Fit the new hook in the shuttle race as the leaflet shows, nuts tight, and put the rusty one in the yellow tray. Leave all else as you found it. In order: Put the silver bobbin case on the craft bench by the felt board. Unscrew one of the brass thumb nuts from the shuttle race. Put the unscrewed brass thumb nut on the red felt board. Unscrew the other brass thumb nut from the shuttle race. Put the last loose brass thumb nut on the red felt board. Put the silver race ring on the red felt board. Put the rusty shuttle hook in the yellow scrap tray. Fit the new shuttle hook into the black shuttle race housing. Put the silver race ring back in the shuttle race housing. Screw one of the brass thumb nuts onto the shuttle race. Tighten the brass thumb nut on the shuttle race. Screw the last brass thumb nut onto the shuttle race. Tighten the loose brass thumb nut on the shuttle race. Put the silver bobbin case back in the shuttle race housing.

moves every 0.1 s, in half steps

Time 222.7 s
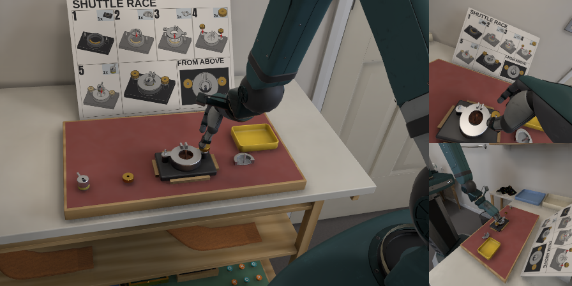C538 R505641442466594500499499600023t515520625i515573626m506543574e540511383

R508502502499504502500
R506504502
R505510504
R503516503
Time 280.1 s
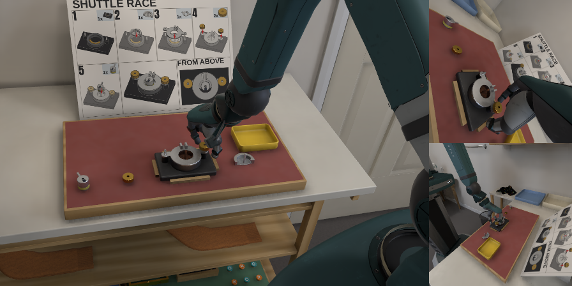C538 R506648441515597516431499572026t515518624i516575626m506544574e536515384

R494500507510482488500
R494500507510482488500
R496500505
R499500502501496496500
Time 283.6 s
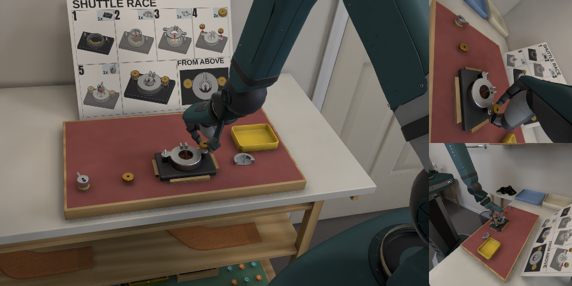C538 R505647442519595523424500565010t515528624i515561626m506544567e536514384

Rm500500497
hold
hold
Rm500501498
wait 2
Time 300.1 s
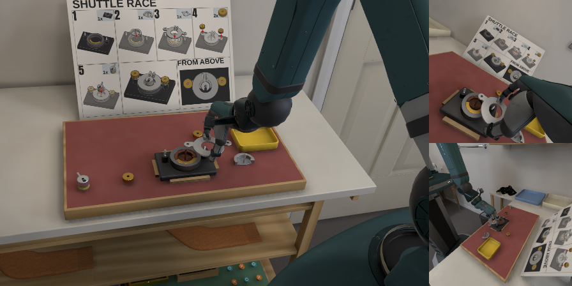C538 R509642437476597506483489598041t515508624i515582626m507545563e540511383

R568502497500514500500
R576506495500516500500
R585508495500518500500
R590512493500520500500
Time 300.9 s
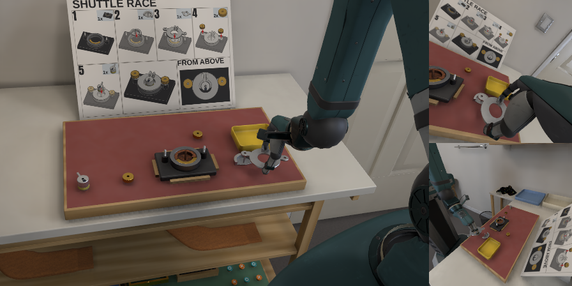C538 R540647435479597512507489599041t515508624i515582626m507545563e554512388

R542516498500510500500
R525516499500506500500
R513516500
R508516500
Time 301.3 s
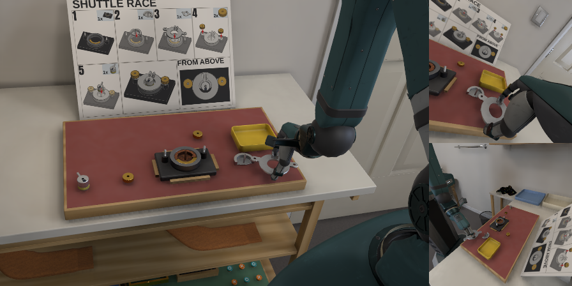C538 R545650435479597513511489599041t515508624i515582626m507545563e557515391

R506516500
R504518499500500500500
R502520499
R502520501
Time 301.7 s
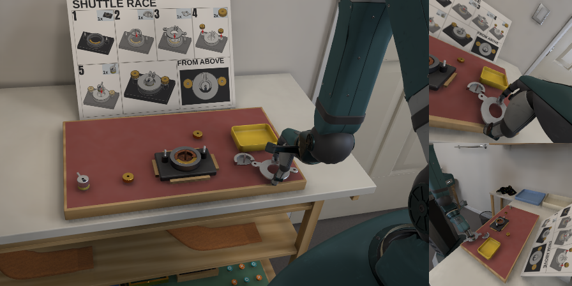C538 R546653434479597513512489599041t515508624i515582626m507545563e557518394

R502520501500500500500
R502512501
hold
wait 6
R501502498
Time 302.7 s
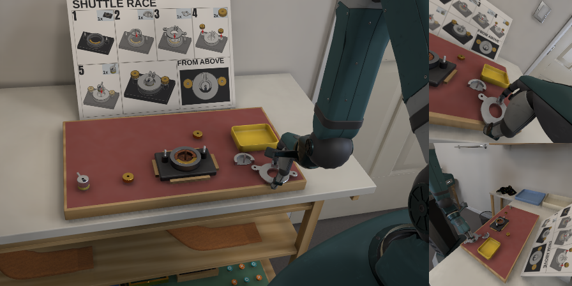C538 R546656435479597513512489599041t515508624i515582626m507545563e557521396

R501504496
R501504496
R501504498
R500504500
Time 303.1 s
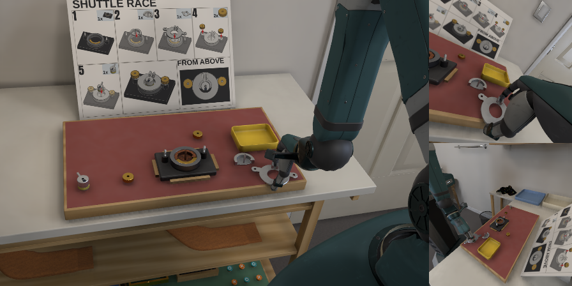C538 R546657434479597513512489599041t515508624i515582626m507545563e557522396

R500504500
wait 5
Rt500514500
hold
Rt500507500i501492500
Rt500501500i500499500
Rt500498500i500502500
Rt500496500i500504500
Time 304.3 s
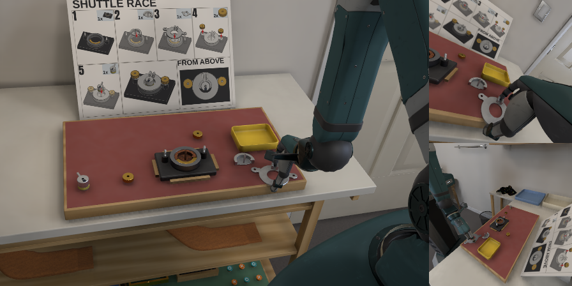C538 R546657434479597513512489599043t515507625i515584626m507545563e557522397

Rt500491500i500510500m500499502
Rt500491500i500511500m500499506
Rt500495500i500507500m500498507
Ri500501500m500499507
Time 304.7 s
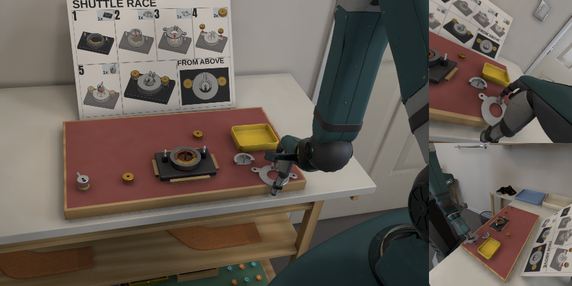C538 R546658434479597513512489599056t515498625i515595626m507543569e557522397

Rt500502500m500500506
hold
Rt500501500
hold
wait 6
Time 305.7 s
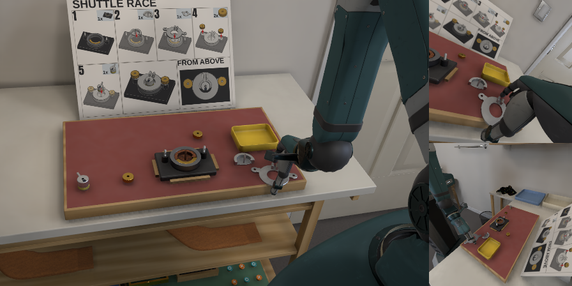C538 R546658434479597513512489599054t515500625i515594626m507543574e557522397

R502488501
R502478501
R501472498
R500472500
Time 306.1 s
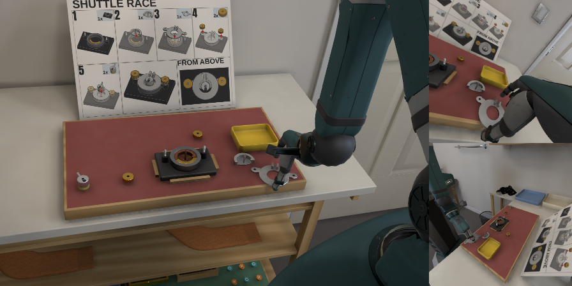C538 R546653434479597513512489599054t515500625i515594626m507543574e558519394

R499470502
R500472500
R501482498
hold
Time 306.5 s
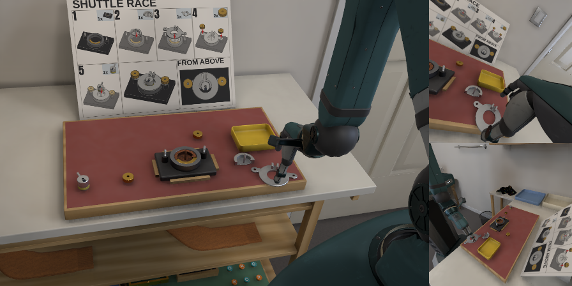C538 R546649434479597513512489599054t515500625i515594626m507543574e558514391

hold
hold
R476490503498488493500t500511500i500490500
R450478506496474486500
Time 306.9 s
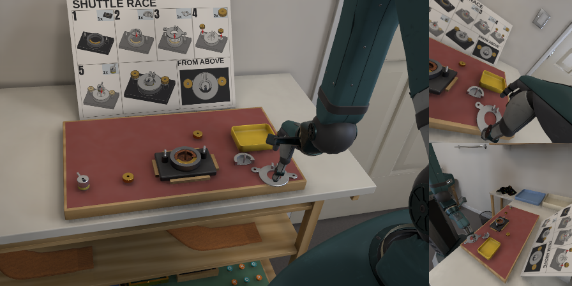C538 R543648434482598511506490599046t515505625i515589626m507543574e557513390

R435474508494468484500t500510500i500490500
R436476506494468484500t500509500i500491500
R440480506496470486500t500510500i500490500
R441482504496472486500t500509500i500489500
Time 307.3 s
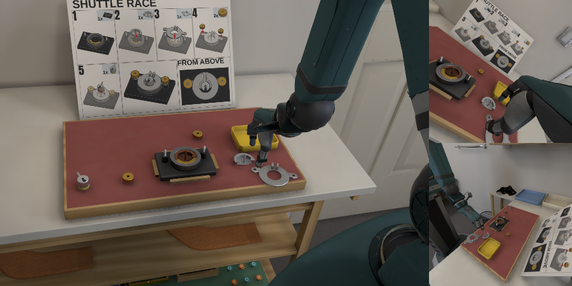C538 R532643435491599505483494598028t515517625i515577626m507543574e551508384

R441484504495474488500t500509500i500487500
R441486504497474489500t500510500i500493500
R443488504498476491500t500509499i500493499
R445490503498478493500t500503499i500493499
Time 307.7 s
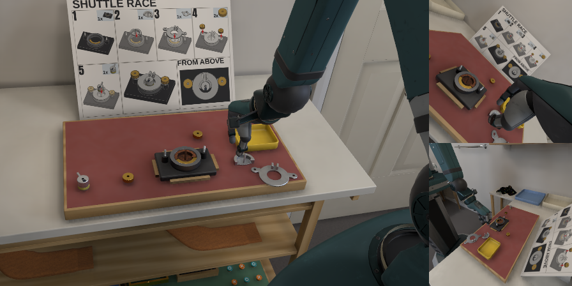C538 R521641436498600502466498594013t515527624i515566626m507543574e546506381

R445492503498482493500t500503500i500497500
R447494503499484496500t500503499i500496499
R449496502499486498500t500502500i500501500
R451496503501488498500
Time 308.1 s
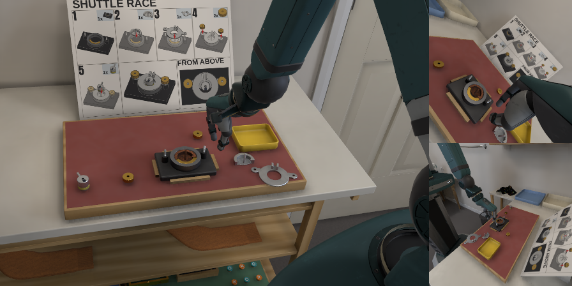C538 R511640437502600501456500590009t515530624i516563625m507543574e542507379

R453500503500490500500
R453502503500490500500
R456506502500492500500
R458508500500492500500
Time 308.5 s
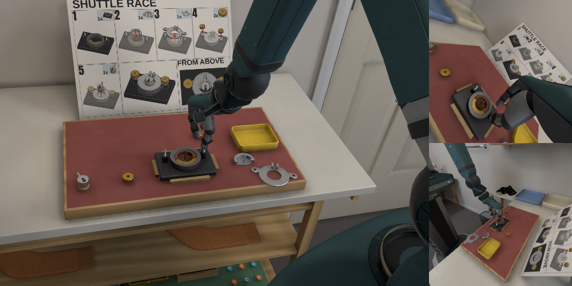C538 R502640437502600501450500586010t515529624i516564625m507543574e538508379

R460510501500494500500
R464510502500494500500
R475508501
hold
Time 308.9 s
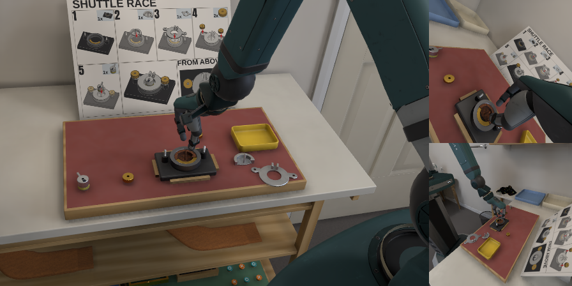C538 R496642438502600501447500585010t515529624i516564625m507543574e534511380

R498500499
hold
hold
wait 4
R500504500
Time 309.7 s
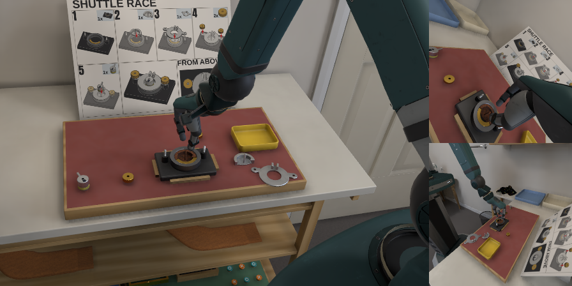C538 R496642438502600501447500585010t515529624i516564625m507543574e534511380

R498508499
R498514499
R500516500
R500516500
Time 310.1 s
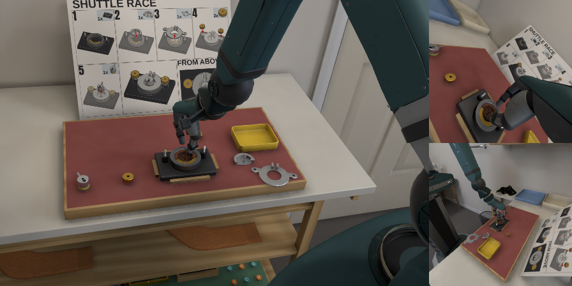C538 R495645438502600501447500585010t515529624i516564625m507543574e533513381

R500516500
R500516500
R500516500
R500514500
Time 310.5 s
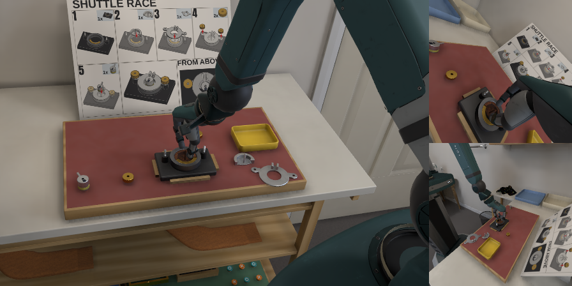C538 R495648438502600501447500585010t515529624i516564625m507543574e532515383

R500512500
hold
hold
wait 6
Rt500504500i500496500
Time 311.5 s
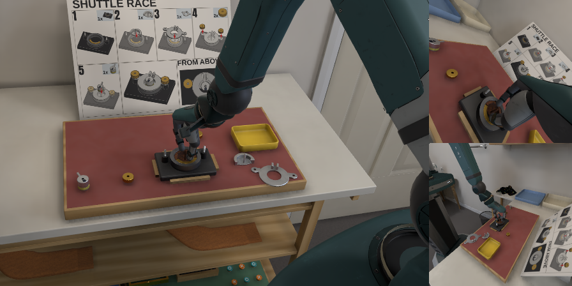C538 R495649438502600501447500585010t515529624i516564625m507543574e532516384

hold
Ri500495500
Rt500504500i501495500
Ri501495500
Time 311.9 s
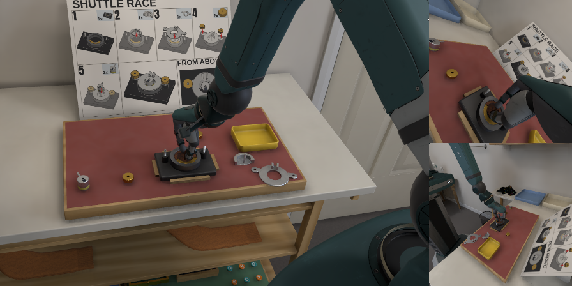C538 R495649438502600501447500585004t515533624i516560625m507543574e532516384

Rt500503500i501495500
Rt499504500i500495500
Ri500495500
Rt500504500
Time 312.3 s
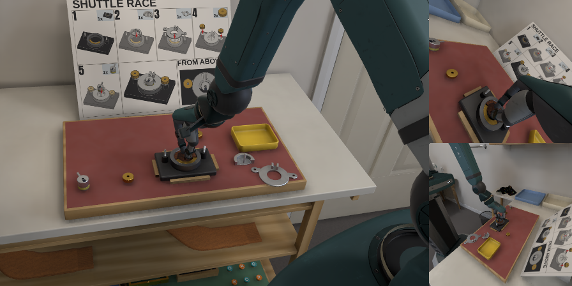C538 R495649438502600501447500585000t515537624i516554626m507543574e532516384

Rt501503499i501496498
Rt501508497i501491496m500500498
Rt501512495i502487494m500500497
Ri502488495m500500497
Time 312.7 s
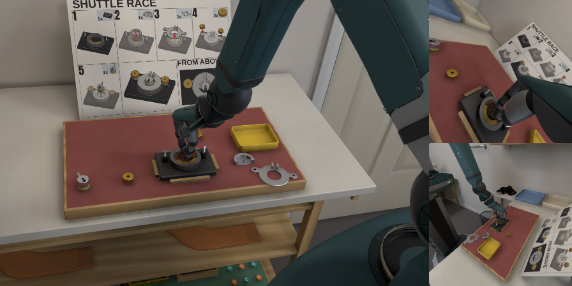C538 R495649438502600501447500585000t515538624i517552625m507543572e532516384

Rt501512496m500500497
Rt502512496m500500497
Rm500500497
hold
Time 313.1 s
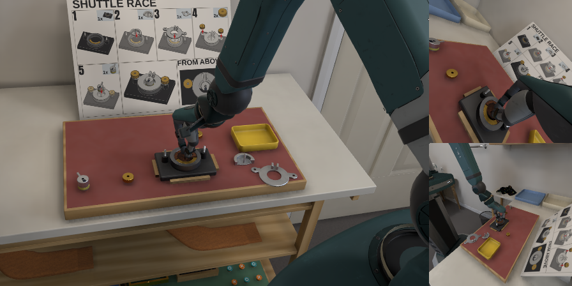C538 R495649438502600501447500585000t515538624i517552625m507544568e532516384

Rm500500497
hold
hold
Rm500500497
hold
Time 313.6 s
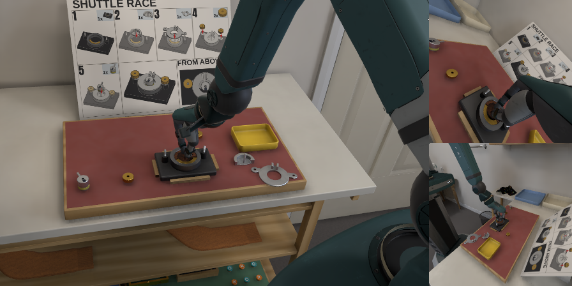C538 R495649438502600501447500585000t515538624i517552625m507544565e532516384

hold
R500496500m500501499
R500492500
R500488500
